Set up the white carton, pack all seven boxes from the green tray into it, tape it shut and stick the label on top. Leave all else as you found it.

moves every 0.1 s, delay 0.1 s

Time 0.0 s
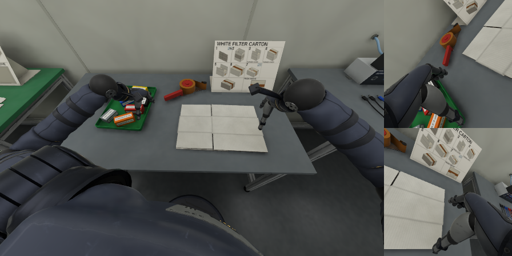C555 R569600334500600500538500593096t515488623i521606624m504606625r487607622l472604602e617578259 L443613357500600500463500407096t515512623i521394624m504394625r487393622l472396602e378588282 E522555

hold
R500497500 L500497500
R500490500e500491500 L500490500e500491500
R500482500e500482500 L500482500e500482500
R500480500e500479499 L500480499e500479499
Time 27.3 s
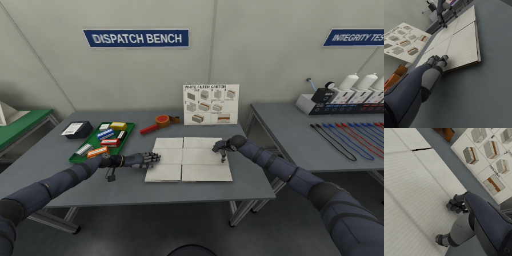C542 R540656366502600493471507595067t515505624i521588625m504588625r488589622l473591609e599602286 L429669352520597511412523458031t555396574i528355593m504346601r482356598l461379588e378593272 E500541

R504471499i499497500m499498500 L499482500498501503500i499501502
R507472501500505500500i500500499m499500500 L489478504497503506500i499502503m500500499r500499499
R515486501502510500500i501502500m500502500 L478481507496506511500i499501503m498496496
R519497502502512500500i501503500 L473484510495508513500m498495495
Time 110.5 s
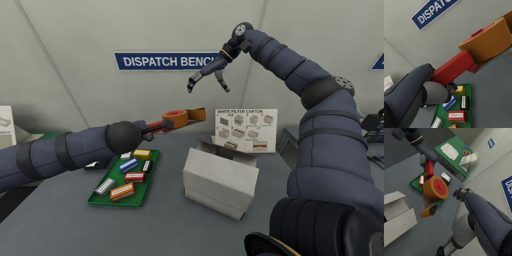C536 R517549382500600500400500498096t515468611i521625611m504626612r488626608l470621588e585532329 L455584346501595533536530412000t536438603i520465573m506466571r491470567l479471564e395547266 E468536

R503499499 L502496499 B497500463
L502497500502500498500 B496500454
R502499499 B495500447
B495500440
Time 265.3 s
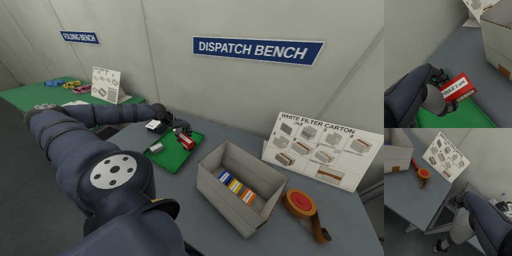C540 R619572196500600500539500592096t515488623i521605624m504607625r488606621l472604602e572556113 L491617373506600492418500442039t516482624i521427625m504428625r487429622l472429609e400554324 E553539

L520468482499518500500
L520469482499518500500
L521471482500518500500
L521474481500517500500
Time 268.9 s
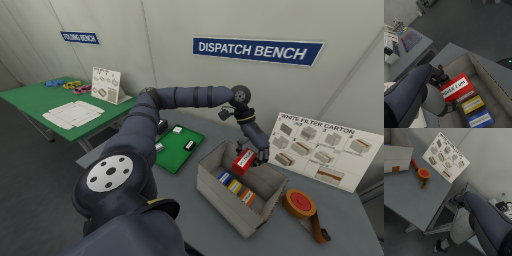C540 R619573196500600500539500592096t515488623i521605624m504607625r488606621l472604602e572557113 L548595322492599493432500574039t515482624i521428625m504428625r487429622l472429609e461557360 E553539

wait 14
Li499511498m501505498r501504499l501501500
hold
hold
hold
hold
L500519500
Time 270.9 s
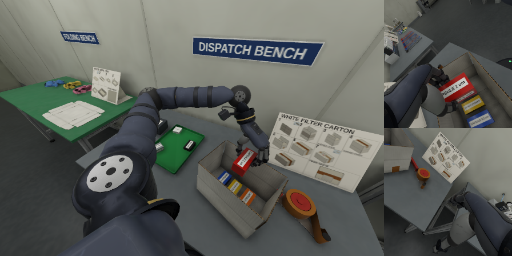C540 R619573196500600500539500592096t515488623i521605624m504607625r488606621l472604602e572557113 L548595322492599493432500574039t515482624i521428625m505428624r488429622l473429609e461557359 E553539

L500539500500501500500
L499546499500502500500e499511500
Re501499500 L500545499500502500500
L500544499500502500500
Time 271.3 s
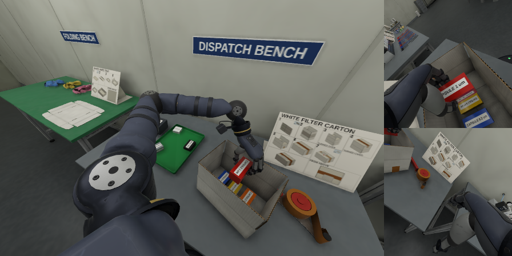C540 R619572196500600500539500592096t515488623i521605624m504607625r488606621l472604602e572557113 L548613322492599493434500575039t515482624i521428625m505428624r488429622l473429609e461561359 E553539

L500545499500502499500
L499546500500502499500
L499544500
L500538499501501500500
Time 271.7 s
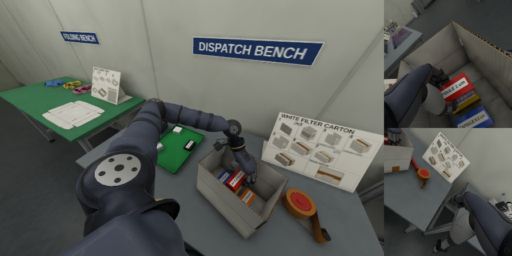C540 R619573196500600500539500592096t515488623i521605624m504607625r488606621l472604602e572557113 L548634322492599493436500577039t515482624i521428625m505428624r488429622l473429609e463569359 E553539

L500530500
L500520500
L500512500i500510498m500505499l499500500
L500506500
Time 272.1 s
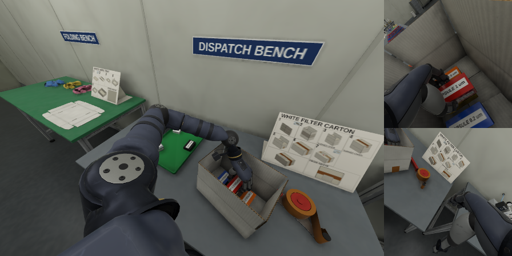C540 R619573196500600500539500592096t515488623i521605624m504607625r488606621l472604602e572557113 L548644322492599494437500577039t515482624i521428625m505428624r488429622l473429609e465574358 E553539

hold
hold
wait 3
L499499500r500503499l501502500
hold
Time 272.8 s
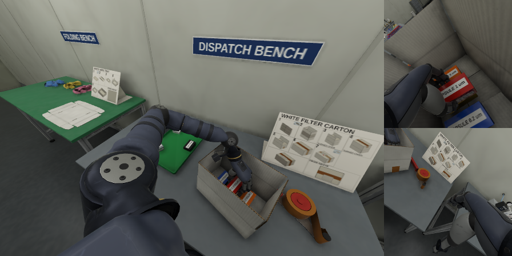C540 R619573196500600500539500592096t515488623i521605624m504607625r488606621l472604602e572557113 L548645322492599494437500577039t515482624i521428625m504428625r488429622l472429609e465574358 E553539

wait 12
Ll499501500
hold
hold
hold
hold
hold
hold
hold
hold
hold
hold
Ll501502499
hold
Lt499489498i500505499m500503499r500501500l500501500
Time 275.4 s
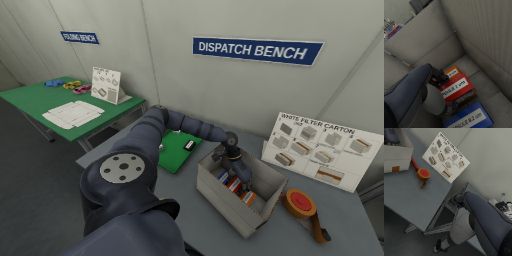C540 R619573196500600500539500592096t515488623i521605624m504607625r488606621l472604602e572557113 L548645322492599494437500577039t515482624i521428625m504428625r488429621l473430609e465574358 E553539

Lt499500500i500500501m500500501r500499500l499500501
Lt500501500i500498500m500498500r500498500l499498501
Lt500502500i500497500m500497500r500497500l500497500
Lt500503500i500496500m500496500r500496500l500496500
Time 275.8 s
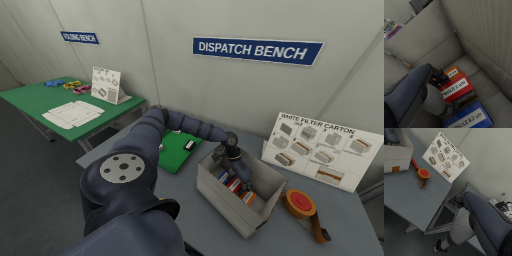C540 R619573196500600500539500592096t515488623i521605624m504607625r488606621l472604602e572557113 L548645322492599494437500577044t515485625i521425626m504426625r488426622l472428610e465574358 E553539

Lt500504500i500495500m500495500r500493500l500491500
Lt500502500l500491500
Lr500497500
Lt500499500
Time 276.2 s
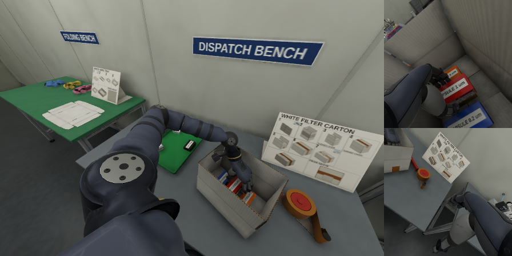C540 R619573196500600500539500592096t515488623i521605624m504607625r488606621l472604602e572557113 L548645322492599494437500577052t515488625i521420626m504421625r488420622l472418610e465574358 E553539

hold
L500488500t500499500
L500465500
L500450500
L500446499e495478503
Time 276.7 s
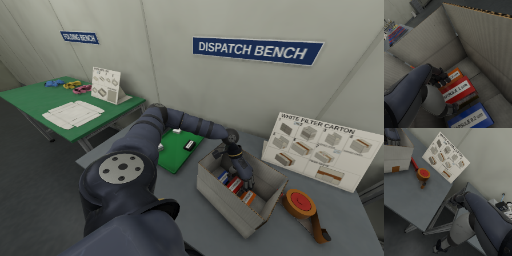C540 R619573196500600500539500592096t515488623i521605624m504607625r488606621l472604602e572557113 L548634322492600494437500577051t515487624i521420626m504421625r488420622l472417610e462569359 E553539

L500446500e495477503
Re501499500 L500446500
L500447500
L500447500
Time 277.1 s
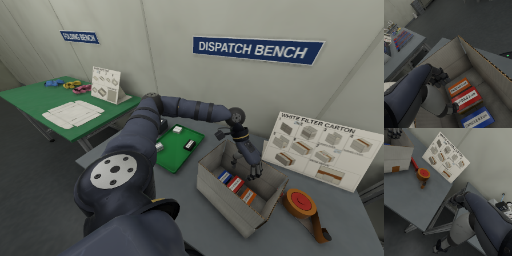C540 R619572196500600500539500592096t515488623i521605624m504607625r488606621l472604602e572557113 L548610322492600494437500577051t515486624i521420626m504421625r488420622l472417610e461559359 E553539

L499460500
L500481500
hold
hold
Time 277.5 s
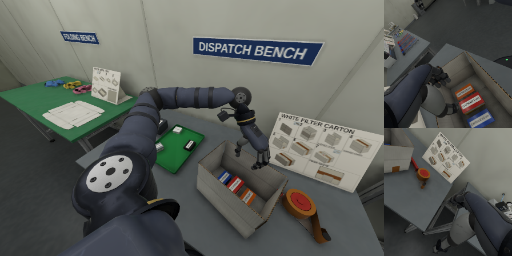C540 R619573196500600500539500592096t515488623i521605624m504607625r488606621l472604602e572557113 L548597322492600494437500577051t515486624i521420626m504421625r488420622l472417610e462556360 E553539

hold
hold
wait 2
L500501500
hold
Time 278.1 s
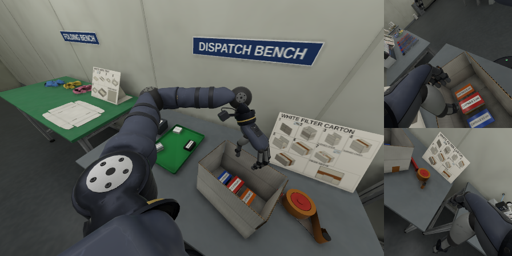C540 R619573196500600500539500592096t515488623i521605624m504607625r488606621l472604602e572557113 L548597322492599494437500577051t515486624i521420626m504421625r488420622l472417610e462557360 E553539

hold
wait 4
B500500499
B500500492
B500500480
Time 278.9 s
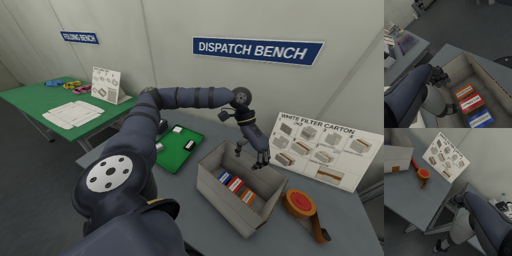C540 R619573196500600500539500592096t515488623i521605624m504607625r488606621l472604602e571557113 L548597322492599494437500577051t515486624i521420626m504421625r488420622l472417610e462557360 E553539

R500500499 L501500499 B500500468
B500500457
R500500498 B500500448
L501499499 B500500439
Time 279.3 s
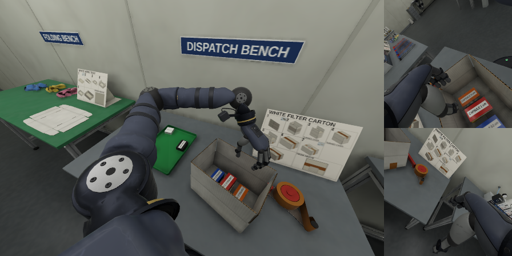C540 R619573196500600500539500592096t515488623i521605624m504607625r488606621l472604602e569557111 L548597322492599494437500577051t515486624i521420626m504421625r488420622l472417610e465557360 E553539

B500500433
R500500499 B500500428
B500500425
B500500424
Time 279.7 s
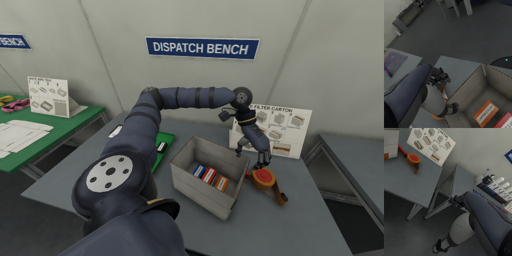C540 R619573196500600500539500592096t515488623i521605624m504607625r488606621l472604602e568557110 L548597322492599494437500577051t515486624i521420626m504421625r488420622l472417610e466557360 E553539

B500500426
B500500429
B500500433
B500500440
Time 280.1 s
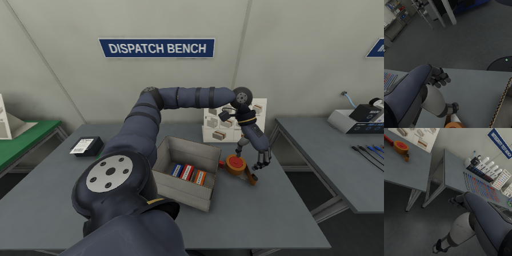C540 R619573196500600500539500592096t515488623i521605624m504607625r488606621l472604602e569557111 L548597322492599494437500577051t515486624i521420626m504421625r488420622l472417610e466557360 E553539

B500500448
L499500500 B500500458
B500500469
R500499502 L499500501 B500500481
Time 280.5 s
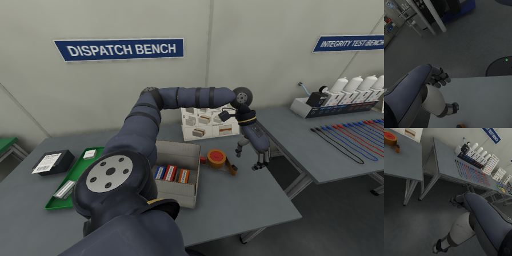C540 R619573196500600500539499592096t515488623i521605624m504607625r488606621l472604602e570557112 L548597322492599494437500577051t515486624i521420626m504421625r488420622l472417610e463557360 E553539

hold
R500500502 L499500501 B492500506
B479500520
L496499499 B466499532
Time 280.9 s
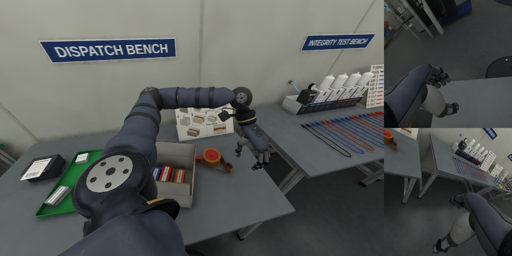C540 R619573196500600500539500592096t515488623i521605624m504607625r488606621l472604602e570557112 L547597322491599494437500577051t515486624i521420626m504421625r488420622l472417610e458556357 E553539

R494497497 B455498542
L495498498 B446498548
L498499499 B442497551
B442497552
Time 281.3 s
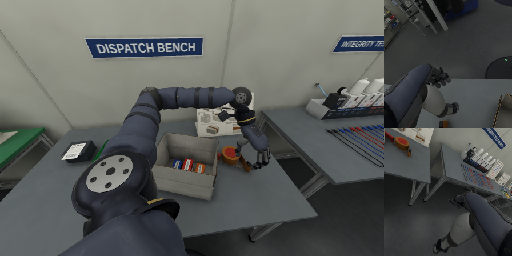C540 R620572197500600500539500592096t515488623i521605624m504607625r488606621l472604602e572557113 L548597322492599494437500577051t515486624i521420626m504421625r488420622l472417610e456557357 E553539

B445497548
B452498541
B463499532
B477499520
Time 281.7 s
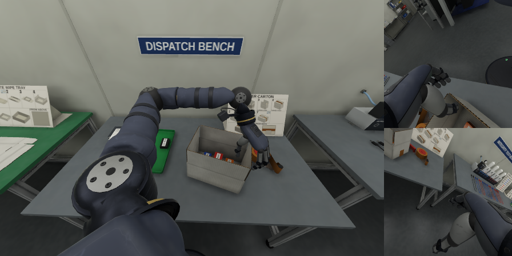C540 R620572197501600500539499592096t515488623i521605624m504607625r488606621l472604602e573557113 L548597322493600494437500577051t515486624i521420626m504421625r488420622l472417610e460557359 E553539

B491500509
R504502502 L505502502 B506500512
B519500527
R503501503 B528501545
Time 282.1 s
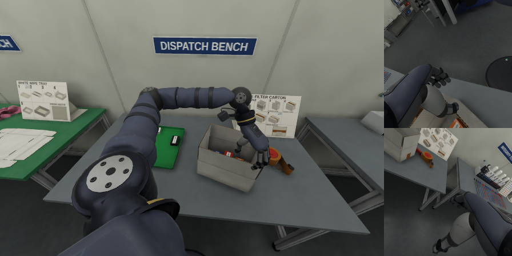C539 R620573197501600501539499592096t515488623i521605624m504606625r488606621l472604602e575557116 L548597322492600494437500577051t515486624i521420626m504421625r488420622l472417610e462557361 E553539

L500502504 B532501554
R500500504 B531501551
B524501539
B513500521
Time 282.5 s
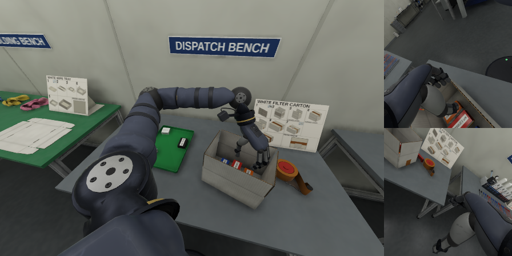C540 R619573197500600500539500592096t515488623i521605624m504606625r488606621l472604602e574556114 L547597322492599494437500577051t515486624i521420626m504421625r488420622l472417610e460557359 E553539

R497499495500500500500
L499497495
R498499497 L500498497500500500500
hold
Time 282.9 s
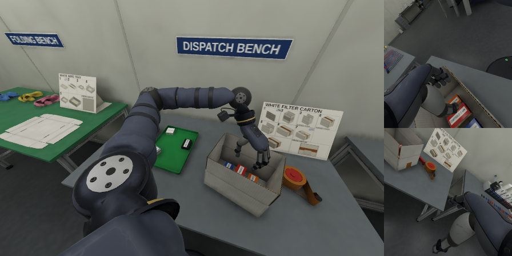C540 R620573197500600500539500592096t515488623i521605624m504606625r488606621l472604602e573557114 L548597322492600494437500577051t515486624i521420626m504421625r488420622l472417610e462557360 E553539

hold
L500501501
hold
hold
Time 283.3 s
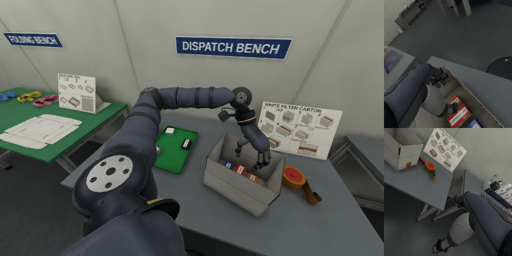C540 R619573196500600500539500592096t515488623i521605624m504606625r488606621l472604602e572557113 L548597322492599493437500577051t515486624i521420626m504421625r488420622l472417610e462557359 E553539

hold
hold
hold
hold
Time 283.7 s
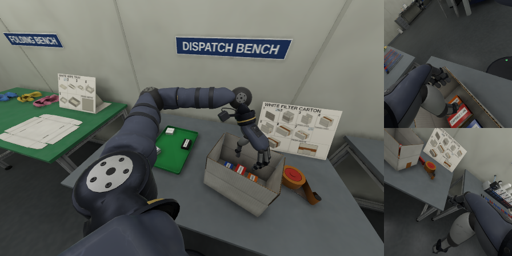C540 R619573196500600500539500592096t515488623i521605624m504606625r488606621l472604602e572557113 L548597322492599493437500577051t515486624i521420626m504421625r488420622l472417610e462557359 E553539

hold
hold
hold
hold
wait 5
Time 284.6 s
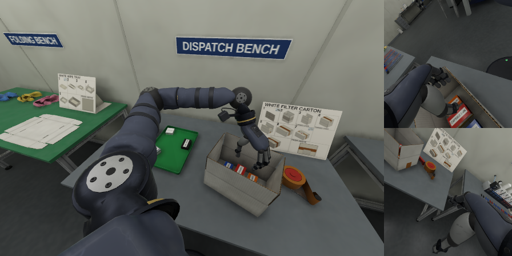C540 R619573196500600500539500592096t515488623i521605624m504606625r488606621l472604602e572557113 L548597322492599493437500577051t515486624i521420626m504421625r488420622l472417610e462557360 E553539

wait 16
L481502511499496498500t500504500i500496500m500495500r500496500l500496500
L462504523499492496500t500508500i500491500m500491500r500491500l501495500
L453504527499490495500l501496500
L453504526498490495500
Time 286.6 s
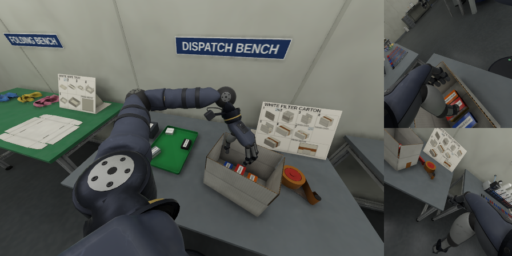C540 R619573196500600500539500592096t515488623i521605624m504606625r488606621l472604602e572557113 L535598330498600492429504570065t515493625i521413626m504413625r488412622l473412610e443558356 E553539

L455505526498491495500l500497499
L457505526499491495500
L457505525499491496500
R500500500 L456505526499491496500
